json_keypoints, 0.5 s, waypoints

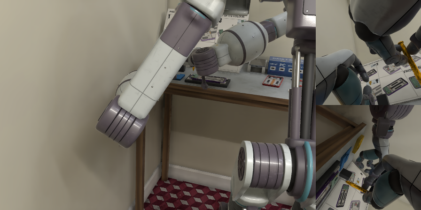R 527 297 938, 96 -27 -8, 27 96 2, 3, tips 21 45 153, 34 68 155, 8 68 154. L 617 389 904, 88 -31 -36, -41 -11 -91, 3, tips 24 -41 133, 27 -75 135, 9 -54 93. Base. Camera -870 237 1254, 92 13 -37, 16 -99 3
{"right": {"points": [412.2, 329.0, 947.9, 524.1, 285.5, 937.9, 530.5, 307.7, 938.4], "thumb": [21.4, 44.5, 152.9], "index": [33.8, 67.9, 155.1], "middle": [8.4, 68.3, 154.4]}, "left": {"points": [511.0, 426.3, 946.6, 612.2, 388.2, 893.4, 621.4, 390.7, 914.0], "thumb": [24.0, -41.4, 132.9], "index": [26.8, -74.6, 134.9], "middle": [8.6, -54.3, 92.6]}, "base": [0.0, 0.0, 0.000]}

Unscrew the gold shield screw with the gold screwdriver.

{"right": {"points": [410.9, 331.7, 946.5, 522.5, 287.8, 935.7, 528.3, 306.9, 935.9], "thumb": [22.7, 58.3, 148.8], "index": [31.8, 59.9, 152.1], "middle": [8.3, 63.5, 151.8]}, "left": {"points": [510.9, 426.6, 946.6, 612.1, 388.5, 893.2, 621.4, 391.0, 914.2], "thumb": [24.0, -41.5, 132.4], "index": [26.7, -75.1, 135.0], "middle": [8.6, -54.4, 92.0]}}
